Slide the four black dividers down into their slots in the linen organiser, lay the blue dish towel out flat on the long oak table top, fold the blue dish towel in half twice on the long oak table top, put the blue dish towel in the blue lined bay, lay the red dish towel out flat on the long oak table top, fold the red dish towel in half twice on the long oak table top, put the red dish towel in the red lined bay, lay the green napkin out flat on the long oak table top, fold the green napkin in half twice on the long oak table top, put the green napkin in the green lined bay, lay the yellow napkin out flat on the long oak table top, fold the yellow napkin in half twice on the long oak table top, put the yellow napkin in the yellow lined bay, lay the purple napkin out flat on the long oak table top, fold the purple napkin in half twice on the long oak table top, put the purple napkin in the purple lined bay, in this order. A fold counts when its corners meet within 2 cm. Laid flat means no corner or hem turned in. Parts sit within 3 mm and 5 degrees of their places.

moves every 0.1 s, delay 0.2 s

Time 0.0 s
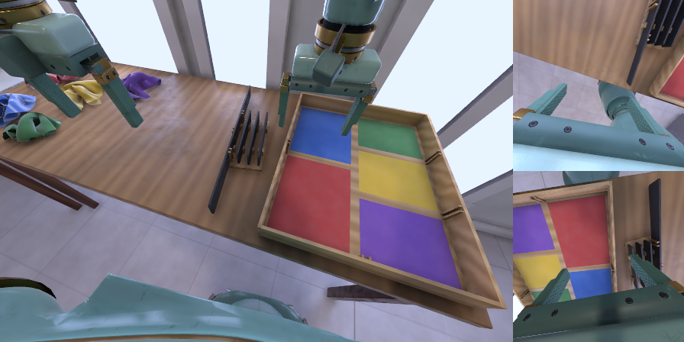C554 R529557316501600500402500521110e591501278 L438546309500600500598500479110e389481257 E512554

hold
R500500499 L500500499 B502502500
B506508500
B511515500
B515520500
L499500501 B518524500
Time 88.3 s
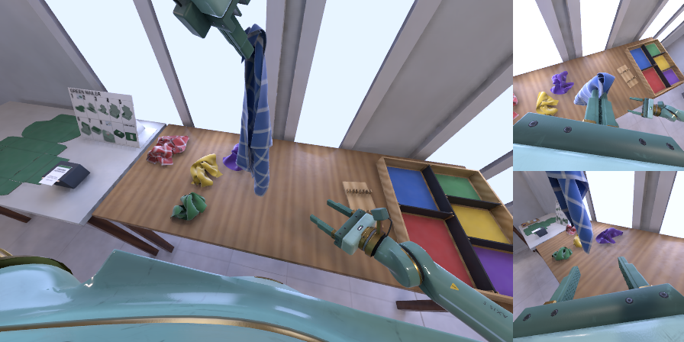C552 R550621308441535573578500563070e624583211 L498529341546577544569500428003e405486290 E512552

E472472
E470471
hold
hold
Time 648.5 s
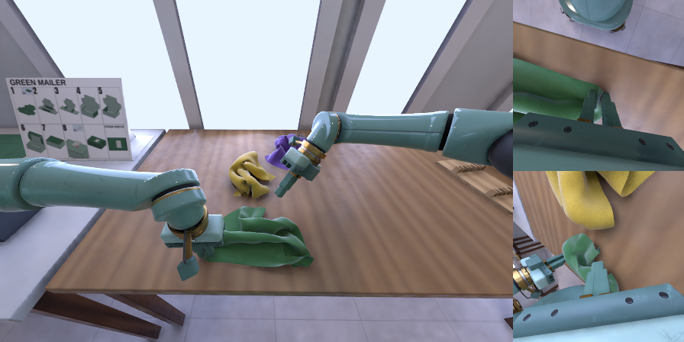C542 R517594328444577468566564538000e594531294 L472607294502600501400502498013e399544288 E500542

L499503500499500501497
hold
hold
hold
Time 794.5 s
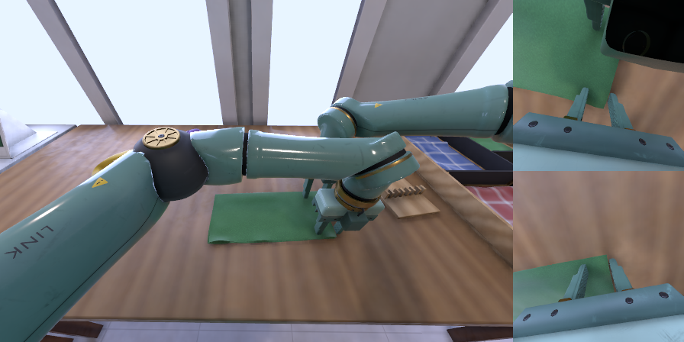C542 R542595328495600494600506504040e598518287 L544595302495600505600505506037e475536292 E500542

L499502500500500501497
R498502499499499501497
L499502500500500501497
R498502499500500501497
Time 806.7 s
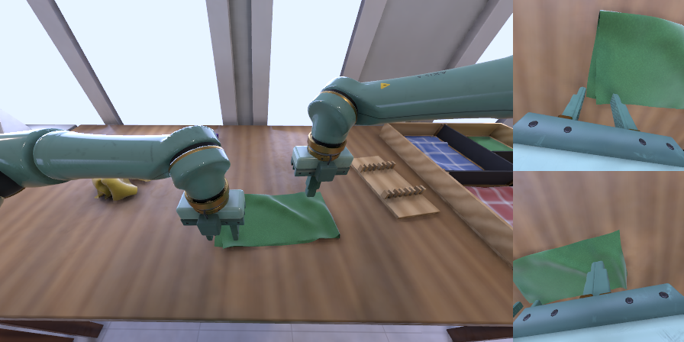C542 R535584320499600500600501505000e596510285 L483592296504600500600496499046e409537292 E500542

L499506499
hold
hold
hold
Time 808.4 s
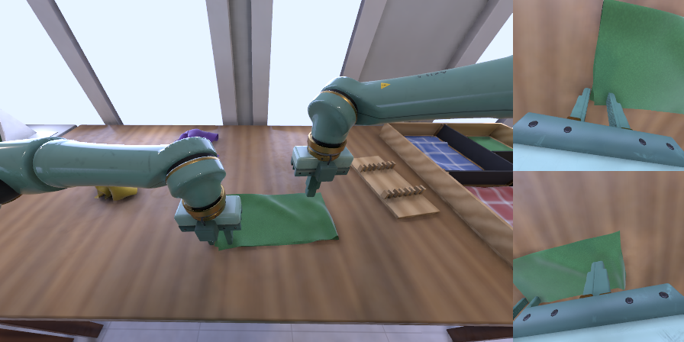C542 R535584320499600500600501505000e596510285 L482595296504600500600496501031e407540292 E500542

L498501499
L498501499
L498501500
L498501500
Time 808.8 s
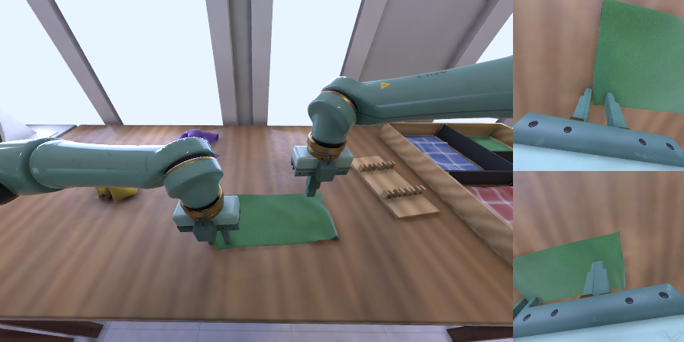C542 R535584320499600500600501505000e596510285 L481595296505600500600495501026e406540291 E500542

L498501499
hold
hold
hold
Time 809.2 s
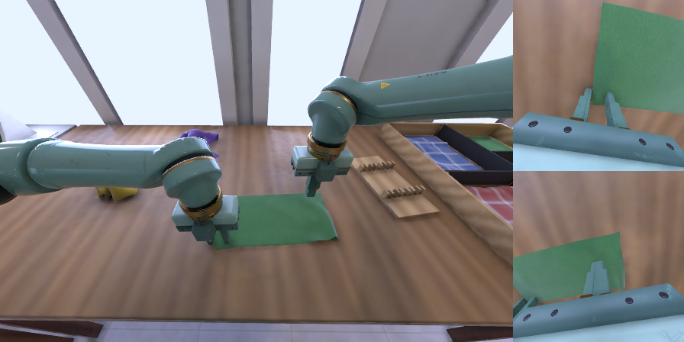C542 R535584320499600500600501505000e596510285 L480595296505600500600495501026e406540291 E500542

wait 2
R500499499500502500500 L499499499
R500499499500504500500 L499497499499501501500
R500499499500506500500 L500494500
R501499498500508500500 L501492500500500501500
R501499498500507500500 L500492500
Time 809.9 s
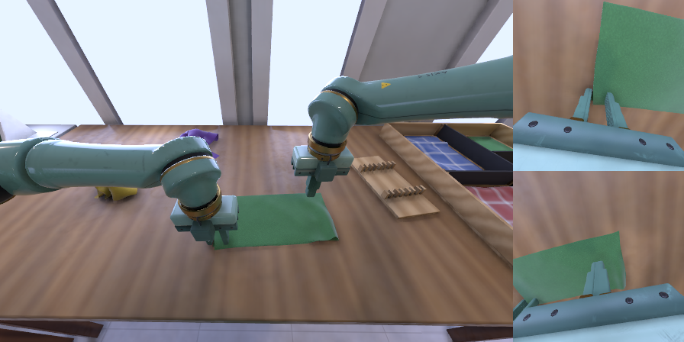C542 R536584320499600499600501502000e596510285 L480595296504600500600496500025e406539291 E500542

R501499499500505500500 L500494500
L500497499
hold
hold
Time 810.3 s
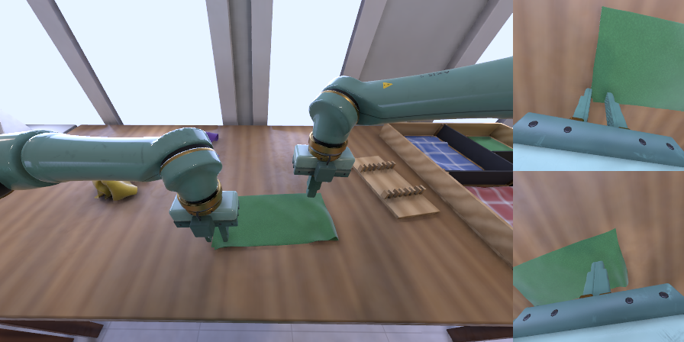C542 R536583320499600499600501492000e597510285 L480592296503600500600497500025e406537291 E500542

hold
R500500499500503500540 L501499501500497500540
R501500498500506500540 L501498502500494500540
R502500498500509500540 L502496503500489501540
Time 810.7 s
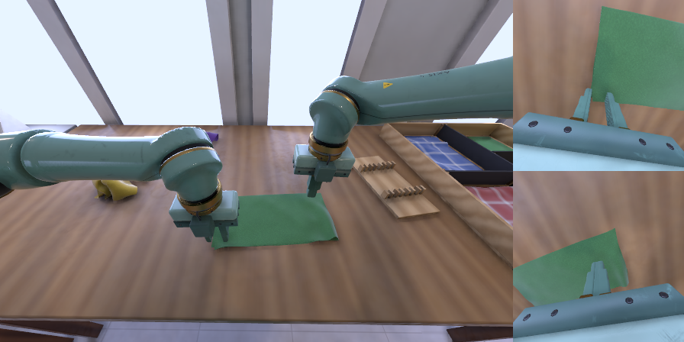C542 R536584320499600499600501491000e597510285 L480592296503600500600497501025e406537291 E500542

R502500498501512500540 L504495504500485501533e505503503
R502500497500515500540 L504495505500483501500e505504503
R503500497500516500518e501498498 L503496505500482501500
R503500497500516500500 L503495506500481500500
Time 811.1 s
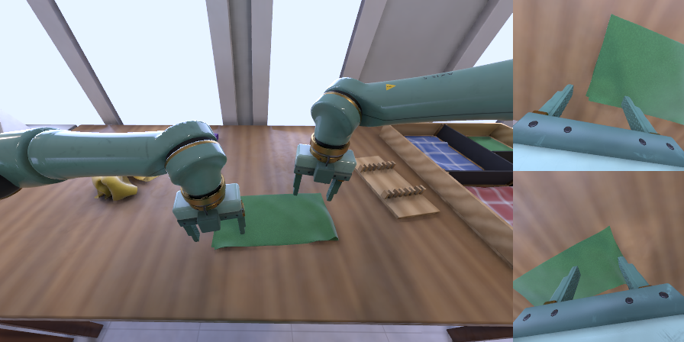C542 R537584319499600500597501475080e598510285 L482590297503600500598498519088e408537292 E500542

R503500497500516500500 L503495506500481500500
R502500497500516500500 L504495506500482501500
R502501497500515500500 L504495505500482501500
R503501498500515500500 L503495505500481501500
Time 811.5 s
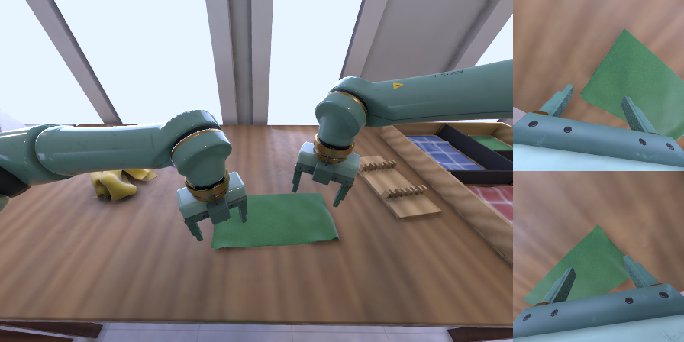C542 R538583317499600500588501452088e599509283 L483587300502600500589498546088e410538293 E500542

R503501498500516500500 L503496505500481501500
R502501497500516500500 L504498506500482500500
R502502497500516500500 L504499506500482500500
R503502497500516500500 L503499505500482500500
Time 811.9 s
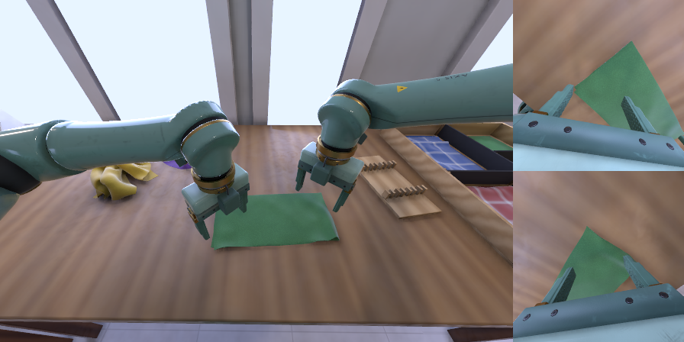C542 R539584317499600500574501433088e600510283 L485586302500600500572500569088e413537294 E500542

R503502497500516500500 L504500505500482500500
R503502497500516500500 L504501504500481500500
R503502497500516500500 L504501504500481500500
R503502497500516500500 L504502504500482500500
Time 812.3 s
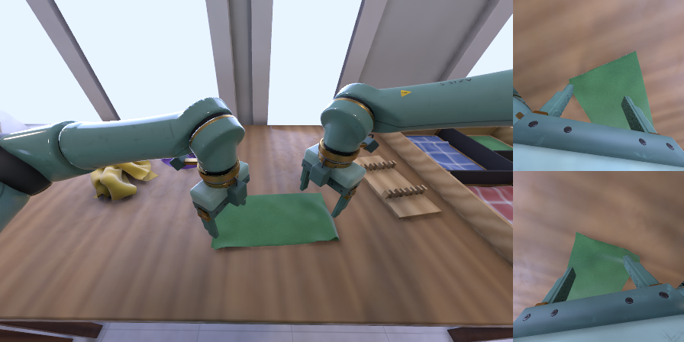C542 R540585316499600500555501416088e602511282 L486586305500600500550500587088e415539295 E500542

R502503497500516500500 L504502505500482500500
R502503497500516500500e500499499 L504502505501482500500
R503503497500516500500 L504502505501482500500e505509500
R503502497500515500500 L504501505500482500500
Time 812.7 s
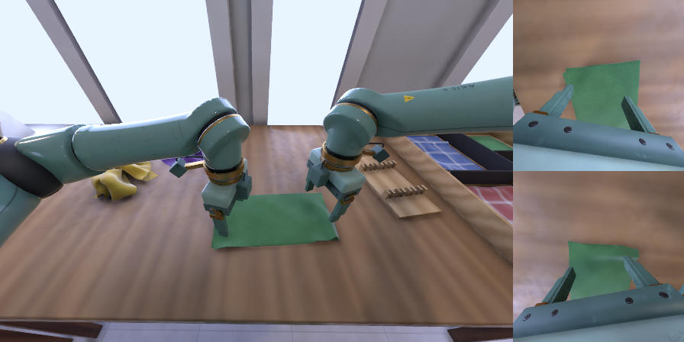C542 R541587315499600501533501406088e603512282 L488587307500600499523501597088e417541295 E500542

R502502497500514500500 L504502505500483500500
R501501498500511500500 L503501503500488500500
R501501498500507500500 L502500501500493500500
L501499500501496500500
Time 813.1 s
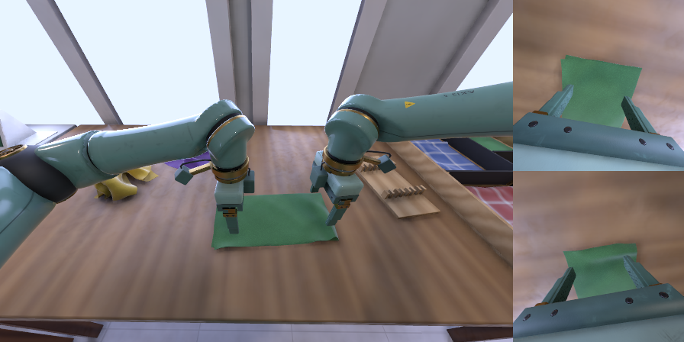C542 R542588314499600501511501401088e604513282 L490589310500600500498500600088e420545296 E500542

hold
hold
hold
hold
hold
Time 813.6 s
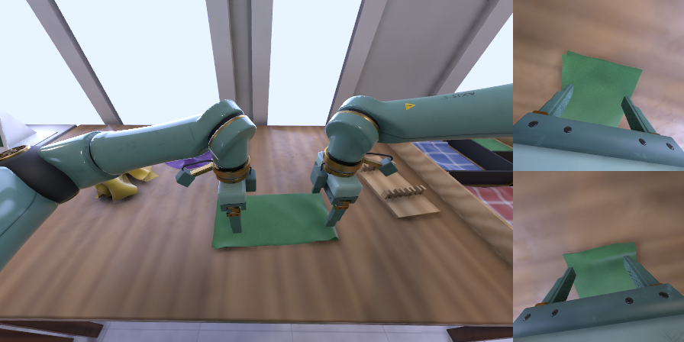C542 R542589314499600501507501400088e604513282 L490588310500600500493500600088e420545296 E500542

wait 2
R500501499 L500501499
R499503499500501500500 L500504499500501500500
R499507498 L499507499
R499509497500501500500 L498510499500501500500
R500510497 L498511499
R500510498 L499510498
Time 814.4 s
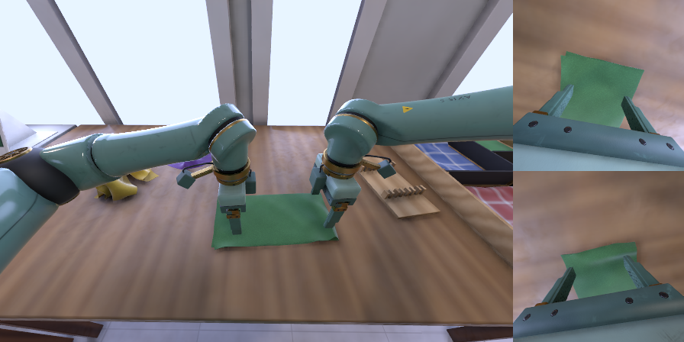C542 R542591314499600500506500400088e604514282 L490590310500600500493500600088e420546296 E500542

R500508499 L500508498
R500505499 L500505499
hold
hold
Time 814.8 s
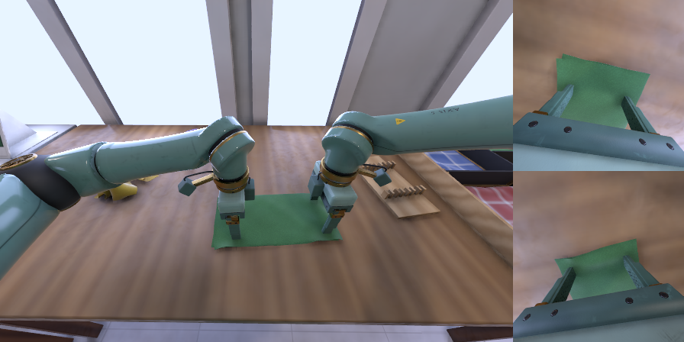C542 R542595313499600500505500400088e604516283 L490595309500600500494500600088e419549296 E500542

hold
R500501500
R500501502500498500500 L500501498500498500500
R499501504500495500500 L500501495500495500500
R498501508500491500500 L500501491501491500500
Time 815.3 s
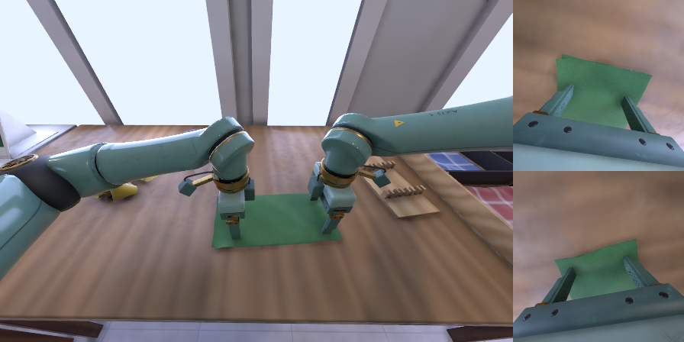C542 R542595313499600500505501400088e604517283 L490595310500600500494500600088e419549296 E500542

R496501511500487500500 L500502487501487500500
R495501512500485500500 L500502485500485500500
R494501512500484500500 L501502483500484500500
R493501511500484500500 L502502482500484500500
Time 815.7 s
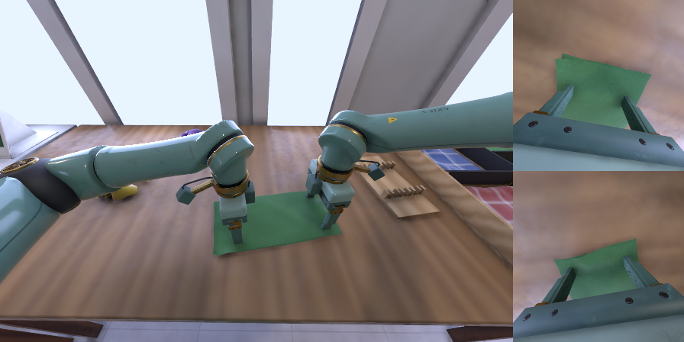C542 R541595316499600500518500402088e602517285 L490595306501600500481500598088e419550296 E500542

R492501510501484500500 L503502481500484500500
R490501508501483500500 L504502481500484501500
R490501507500483500500 L505501481500484501500
R489501507500484500500 L505502482500484500500e506504501
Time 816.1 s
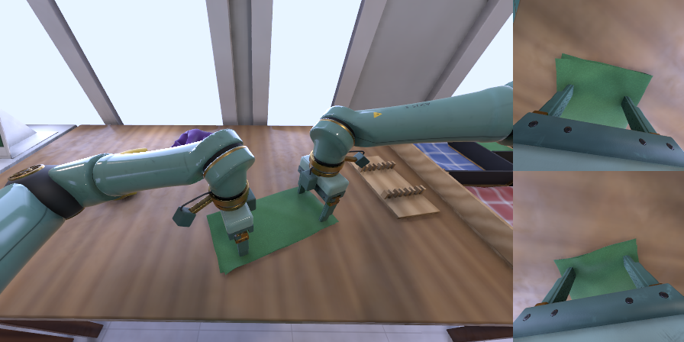C542 R538595321500600500541500409088e598517287 L491595299501600500459501591088e419554295 E500542

R488501506500484500500 L505502483500483500500e506501502
R487501505500484500500 L506502482500484500500e508500502
R487501505500484501500 L507502481500484500500e510502502
R486501504500483501500 L508502482500484501500e511503502
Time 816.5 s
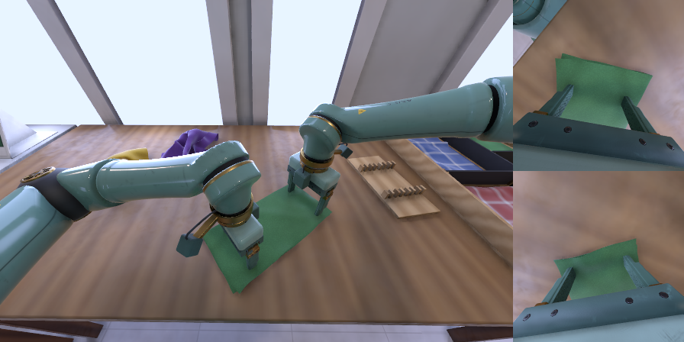C542 R534595324500600500562500421088e593517290 L493595291501600500438501578088e422555296 E500542

R485501503500483500500 L508502482500484501500e512501502
R485501502500484500500 L509501483500484500500e512499503
R484501500500484500500 L509501483500484500500e513499503
R484501499500484500500 L510501483500484500500e515501502
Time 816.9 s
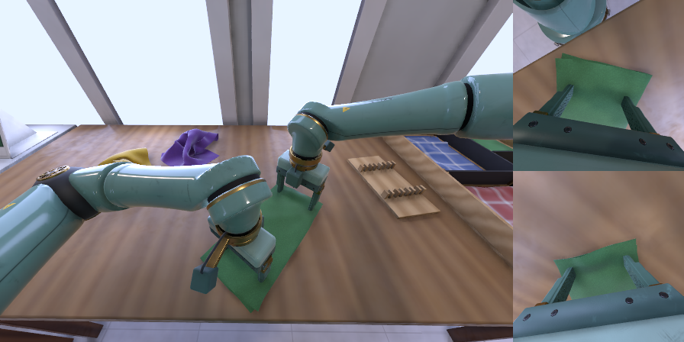C542 R528595326500600500579500439088e587517292 L496595284501600500421500561088e426555296 E500542

R483501497500483500500 L510501483500484500500e515502502
R482501495500483500500 L510501484500484501500e516501502
R482502494500484500500 L510502485499484501500e516502501
R482502493500484500500 L510502485499483500500e515502501
